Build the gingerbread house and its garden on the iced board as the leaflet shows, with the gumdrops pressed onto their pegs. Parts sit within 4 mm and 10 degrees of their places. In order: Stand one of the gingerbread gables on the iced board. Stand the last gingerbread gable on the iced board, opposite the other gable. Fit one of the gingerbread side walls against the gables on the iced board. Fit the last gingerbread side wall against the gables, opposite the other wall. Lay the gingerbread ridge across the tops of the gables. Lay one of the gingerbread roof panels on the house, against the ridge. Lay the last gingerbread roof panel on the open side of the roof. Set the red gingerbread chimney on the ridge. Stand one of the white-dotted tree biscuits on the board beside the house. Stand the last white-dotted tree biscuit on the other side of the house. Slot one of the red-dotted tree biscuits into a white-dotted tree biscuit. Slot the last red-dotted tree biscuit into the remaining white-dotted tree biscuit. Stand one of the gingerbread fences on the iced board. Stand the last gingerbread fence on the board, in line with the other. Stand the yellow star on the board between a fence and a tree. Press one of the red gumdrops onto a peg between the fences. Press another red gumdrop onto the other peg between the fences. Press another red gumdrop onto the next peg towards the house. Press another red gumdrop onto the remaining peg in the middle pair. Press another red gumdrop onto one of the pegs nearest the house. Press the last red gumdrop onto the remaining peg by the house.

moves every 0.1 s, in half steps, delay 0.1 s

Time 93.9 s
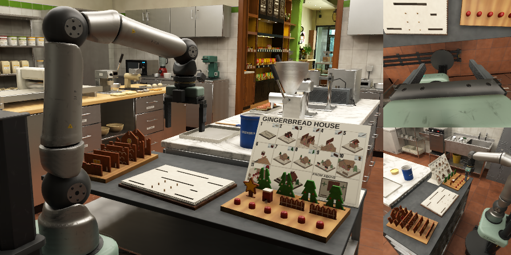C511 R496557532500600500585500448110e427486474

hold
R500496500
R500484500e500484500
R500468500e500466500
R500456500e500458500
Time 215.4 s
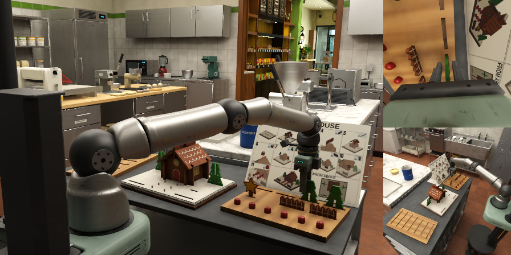C511 R600616556500600500562500579025e526542506

R500500500501500499483
hold
hold
hold
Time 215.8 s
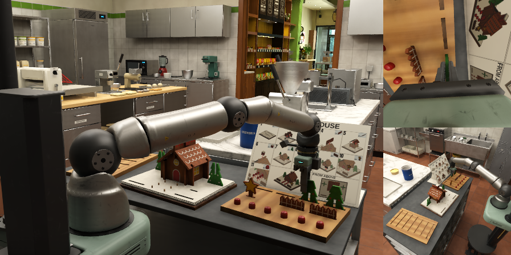C511 R600616556501600500562499579008e526540506

hold
hold
R500488500
R500474500
R499460501
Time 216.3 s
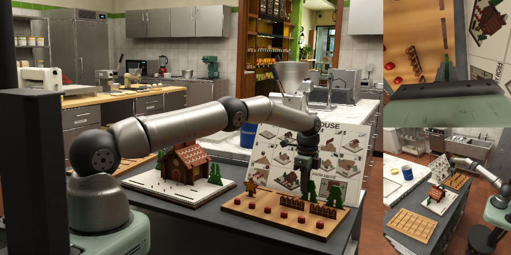C511 R600615556500600500562499579008e526540506

R497450503499504501500
R486440511500510500500
R470434517500516500500
R452426528500522500500
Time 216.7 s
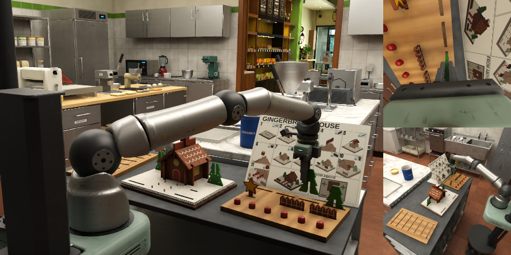C511 R599605557500600500564500576008e525534506

R439428538500526500500
R431432543500526500500
R428434543499526501500
R425438546500526503500
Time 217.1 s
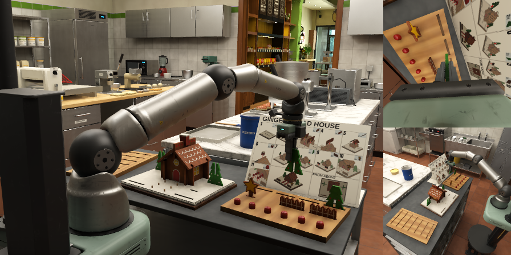C511 R586589565501600500578499563008e516517508

R422440548501528501500
R422440548500528500500
R422444548499526501500
R419448548499526501500
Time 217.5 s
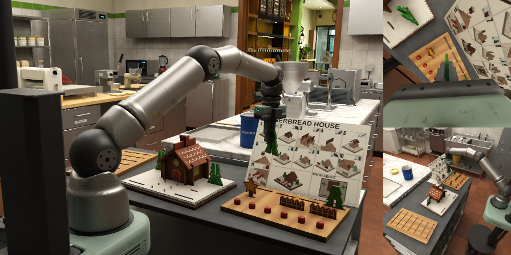C511 R569575576500600501589499545008e506505511

R418450550500526500500
R416454551500526500500
R415462552500526500500
R415468555500526500500
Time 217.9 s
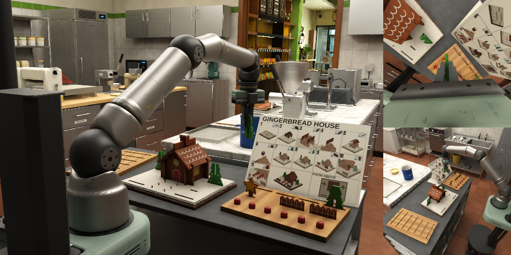C511 R550564587500600500597500526008e495498515

R412472555499526501500
R412480555500526503500
R409486555501526501500
R409492555500526500500
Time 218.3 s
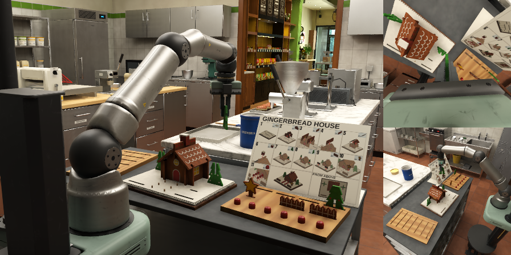C511 R531557599500600500600500506008e485497521

R409498558500526500500
R410506557500526500500
R409512555500526500500
R410520557500526500500
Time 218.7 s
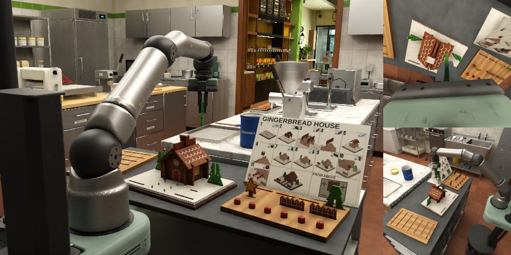C511 R510557612500600500599500485008e476500528

R412526555500526500500
R415534552501526501500
R418542550501526501500
R428556546500526500500
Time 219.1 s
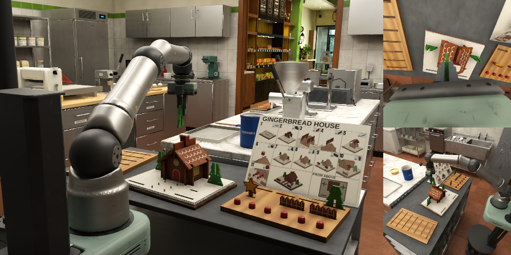C511 R490562624500600500594500465008e467508537

R436564540500526500500
R452570531500524500500
R468570519500520500500
R483560511501516501500
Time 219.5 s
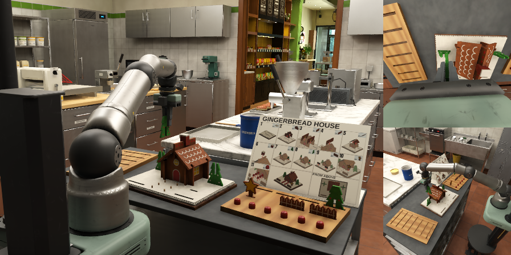C511 R476576633500600500585500447008e460519544

R493544504501510501500
R499524501
R500508500500502500500
hold
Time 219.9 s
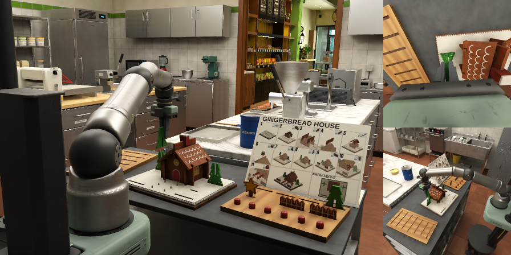C511 R474587634500600500580500440008e459522545

hold
R501520499
R501542499
R500554500
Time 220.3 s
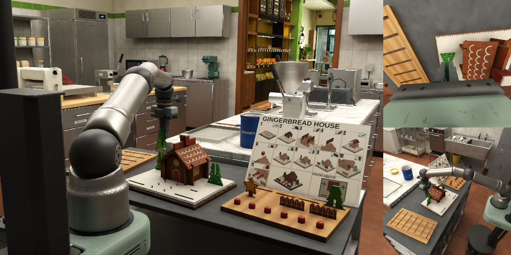C511 R474588634500600500580500440008e459522545

R500556500
R500550500
R500544500
R500544500
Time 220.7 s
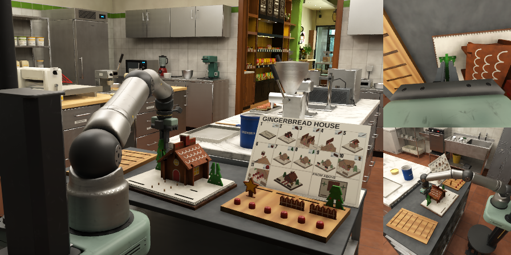C511 R474600634500600500580500440008e459525547

R500548500
R500542500
R500532500
R500516500
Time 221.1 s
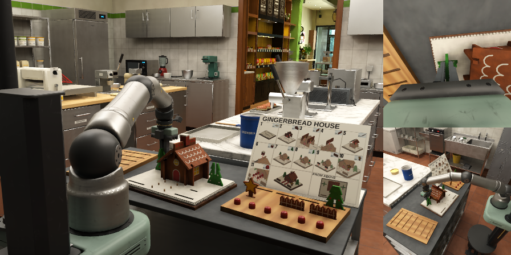C511 R474610634500600500580500440008e459529548

hold
hold
R501500501500500500514
hold
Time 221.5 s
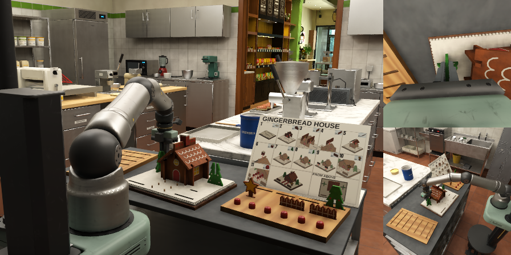C511 R474612634500600500580500440008e459530548

hold
hold
R500488500
R500464500
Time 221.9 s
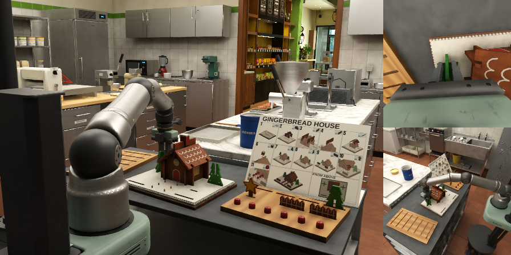C511 R474612634500600500580500440022e459531548

R503440497
R510422493
R523416484500500500519
R539418472
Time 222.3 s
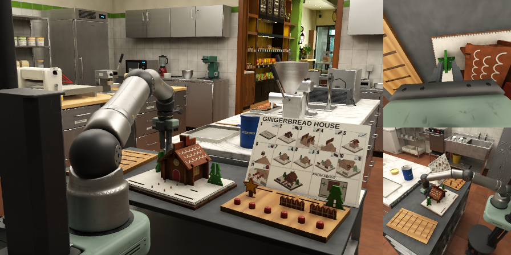C511 R476598633500600500580500440022e460524546

R555426462499496499500
R568434455499486499500e519442465
R575444451500476497500
R581450446500470497500
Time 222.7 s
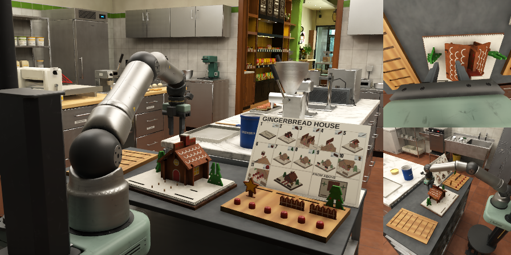C511 R489582624501600500584499446041e464511539

R584458443500468497500
R587462443500468497500
R585466442499466499500
R588472442500466497500
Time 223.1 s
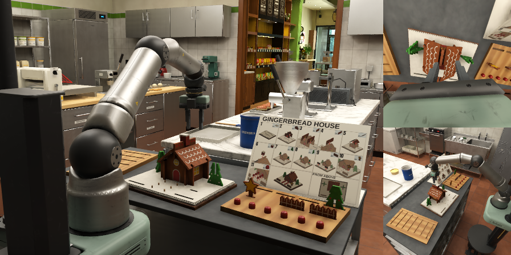C511 R508572612503600501595498469041e471499530

R590478441500468497500
R588482442500468497500
R590486441500468497500
R591492439500468497500
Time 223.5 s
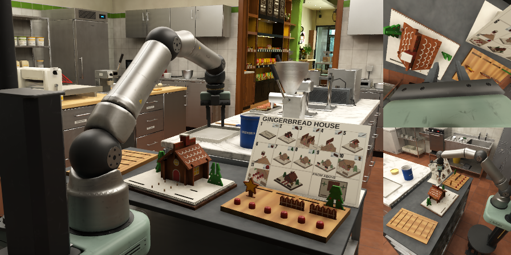C511 R528568599504600502600496494041e480494521

R590498441500468497500
R590504441500468497500
R591508439500468497500
R591514439500468497500
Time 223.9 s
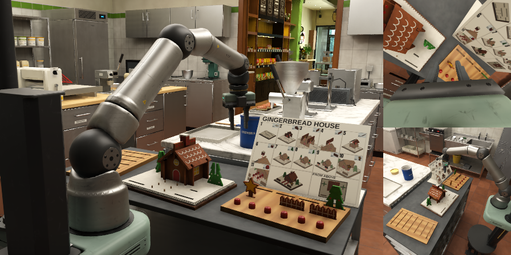C511 R548568585505600504598494519041e490492513

R588520442500468497500
R588524442500468497500
R588528442500468497500
R588534442502468496500
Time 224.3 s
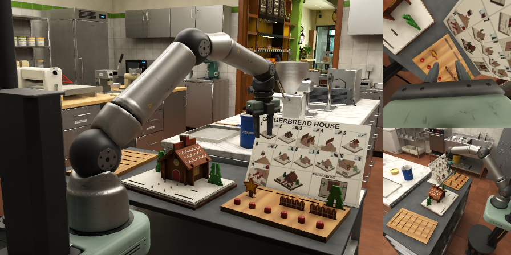C511 R568572571506600505590492543041e500495506

R585538445502466496500
R584540446500466497500
R585544445500468497500
R584544443502468496500
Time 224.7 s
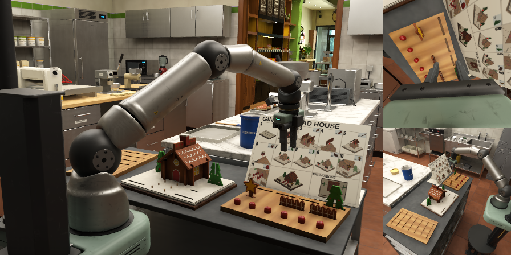C511 R587581559506600507576491565041e512503501

R582542445502472496500
R584544446500480497500
R577548450499488499500
R566552457
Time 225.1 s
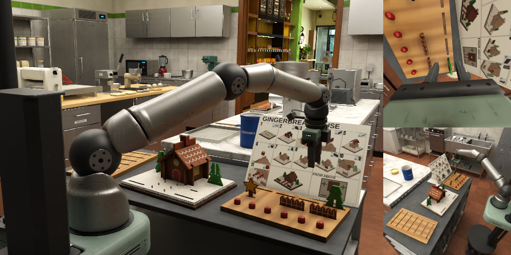C511 R606591546507599509562489578041e524517495

R549544470501498499500
R527532485
R511516495
R504506499
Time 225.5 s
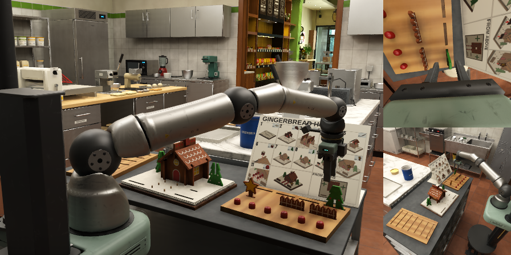C511 R615600541507599509561488579041e531532494

hold
hold
hold
R500522503499500501500
R503544506
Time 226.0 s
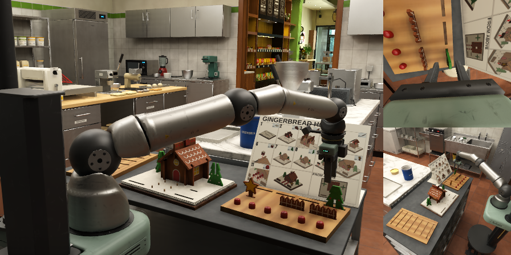C511 R615600541507599509561488579041e531533494

R505560506
R504560504
R503550506
R503534506
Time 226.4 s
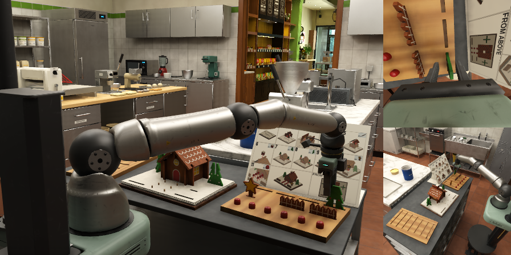C511 R616613542506599509561489579041e532543496

R501516501
hold
hold
R500500500500500500467
R500500500
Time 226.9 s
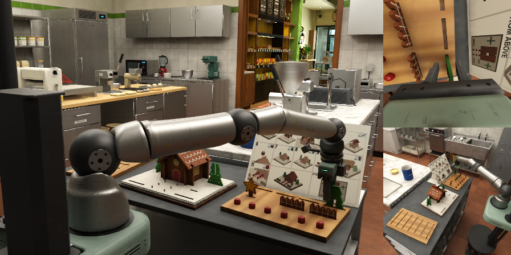C511 R616616542506599509561489579041e532547497

hold
hold
hold
hold
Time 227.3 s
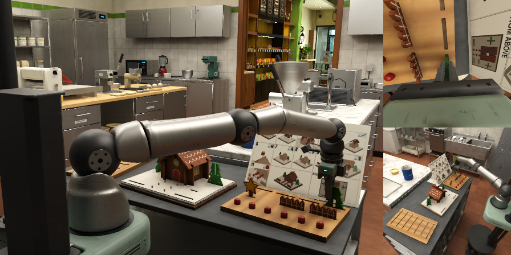C511 R616616542506599509561489579008e532547497

R499488499
R499474499
R497460497500502500500
R494454497499504501500
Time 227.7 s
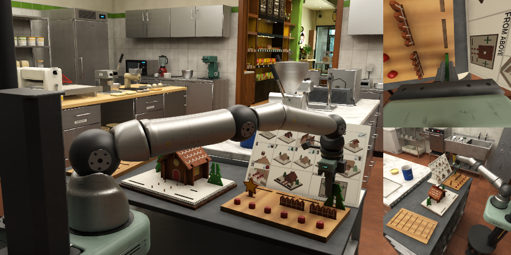C511 R616612542506599509561489579008e532545496

R486444502499514501500
R470440512500524503500
R453438523500532503500
R441440531500536503500
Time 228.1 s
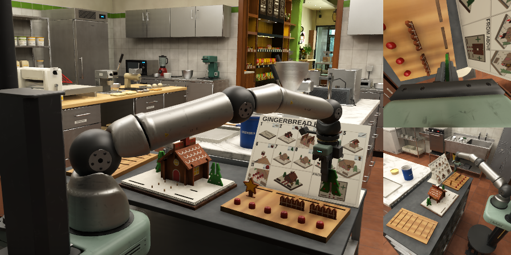C511 R611600544506600508571490570008e530532496

R434446538500536503500
R429452542500536503500
R428456543498538504500
R425460546498538504500
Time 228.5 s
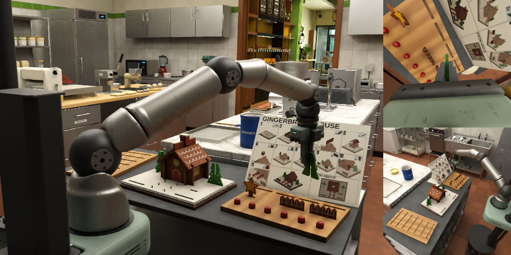C511 R596588552506600506588492546008e520513499

R424464547500536503500
R422468546500536503500
R422474546498536504500
R421480550498536504500
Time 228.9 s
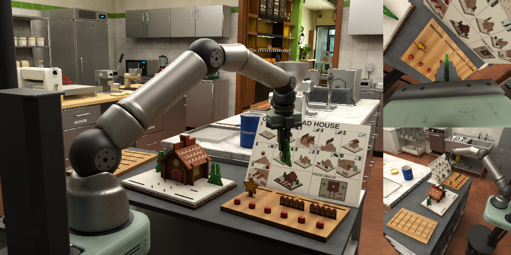C511 R579580563506600504598494519008e509502504

R421486550500538503500
R419490548500538503500
R419494548498536504500
R418502550498536504500
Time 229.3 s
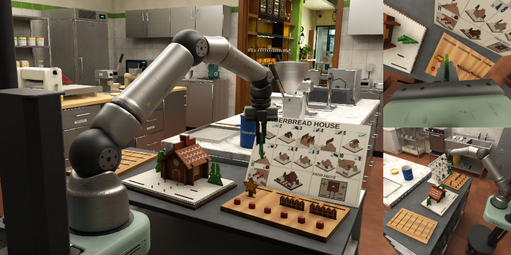C511 R561578574504600502599496490008e499496509

R418508550500536503500
R416512548500538503500
R418516550500538503500
R424520547500536503500
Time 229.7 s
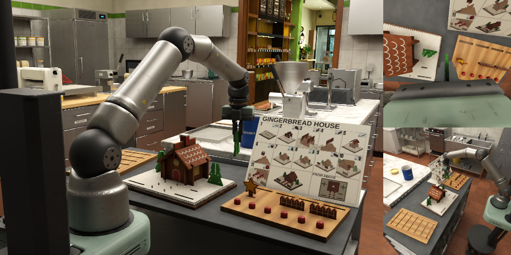C511 R542580585502600501593498462008e489494515

R432524542500532503500
R445528532500526503500
R468524519500518503500
R488514508500510503500
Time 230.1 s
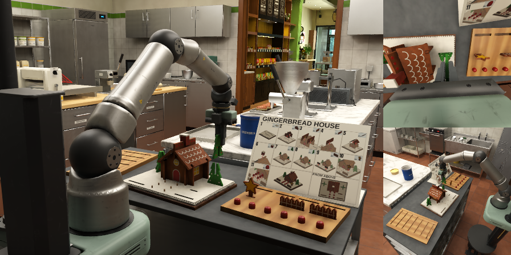C511 R528585593500600500582500442008e482495521

R497506503
hold
hold
hold
R500522500
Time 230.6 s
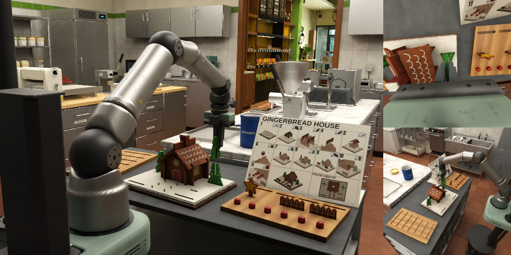C511 R528586594500600500580500440008e482496522

R500544500
R501554501
R501552501500500497500
R499550499
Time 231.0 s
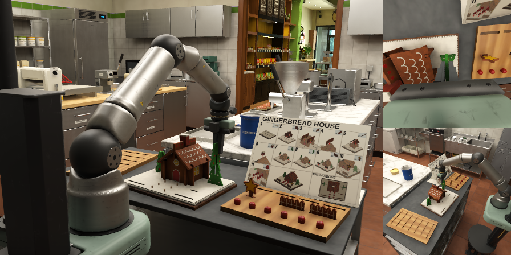C511 R528594594499600500580500440008e483499524

R499544499500500500500
R500546500
R501550501
R500542500
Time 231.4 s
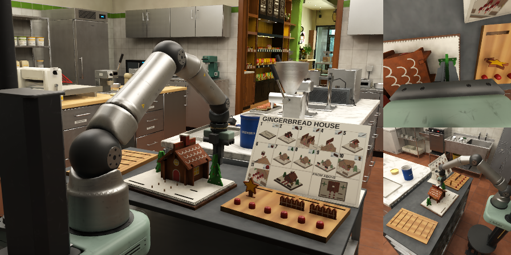C511 R528605594500600500580500440008e484503527

R500528500
R500514500
hold
hold
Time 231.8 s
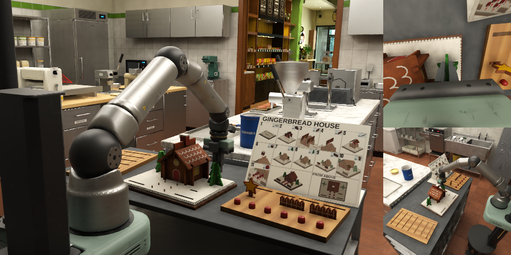C511 R528612594500600500580500440008e485507529

hold
R500500500500500500514
hold
hold
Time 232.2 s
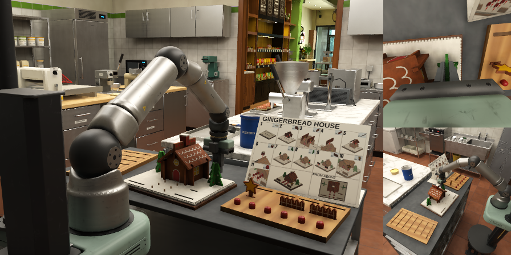C511 R528612594500600500580500440022e485507529

hold
R500488500
R500466500
R504446499500494500500
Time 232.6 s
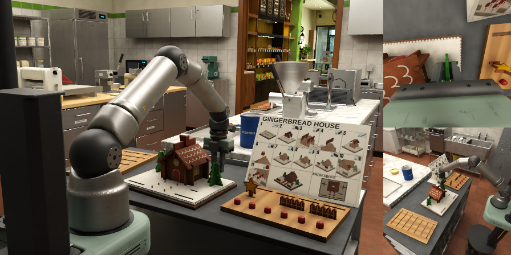C511 R528610594500600500580500440022e485506529

R510436496500484500500
R526438489500474500500
R543446484500468500500
R559456478500466500503
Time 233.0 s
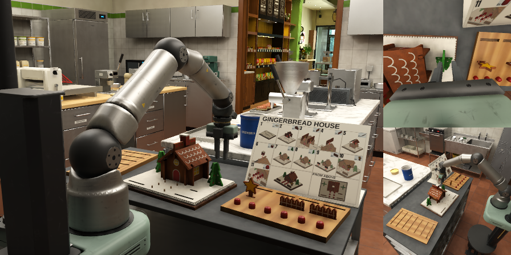C511 R532597592501600500588500453022e485501524

R567464478500464500500
R570472475500462500500
R573480473500462500500
R572486468500464500500
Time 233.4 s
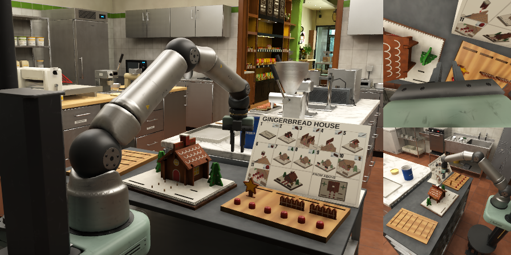C511 R547589587500600500598500479025e493501519

R570490464500464500500
R568494458500462500500
R564502451500462500500
R557510447500464500500
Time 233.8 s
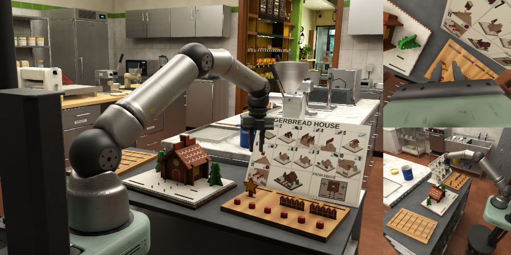C511 R563587578500600500600500508025e502504514

R551514444500464500500
R546520438499464499500
R539526436499464499500
R535528435500462500500
